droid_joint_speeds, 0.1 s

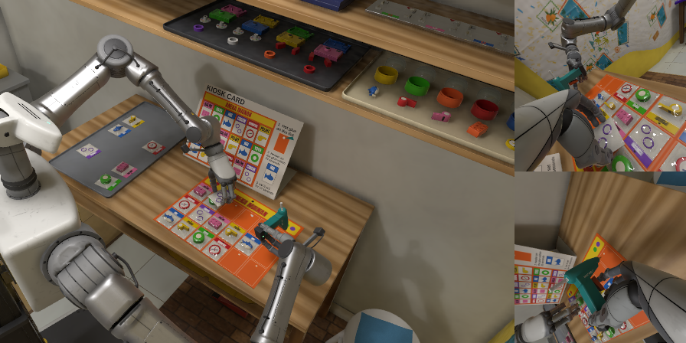R joints 20 65 -7 110 114 -68 97, 571 -281 129, -10 99 -1, 48 4 -88, 45, tips 14 26 137, 33 110 135, 5 63 129, -14 65 127. L joints 109 38 -108 103 137 -26 -38, 577 -52 81, -2 -1 -100, 4 100 -1, 47, tips 13 -17 134, 25 -80 135, 7 -81 135, -11 -43 68. Torso joints 612. Base. Camera -26 -772 1063, 54 50 -68, 74 -67 9

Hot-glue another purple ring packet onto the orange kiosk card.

[0.01, 0.01, 0.00, 0.01, 0.00, 0.00, 0.01, 0.71, 0.000, 0.000, 0.000, 0.000, 0.000, 0.000, 0.000, 0.000, 0.000, 0.000, 0.000, 0.000, 0.29, -0.64, -0.35, -0.41, 0.01, 0.47, 0.81, 0.69, 0.000, 0.000, 0.000, 0.000, 0.000, 0.000, 0.000, 0.000, 0.000, 0.000, 0.000, 0.000, -0.005, 0.000, 0.000, 0.00]
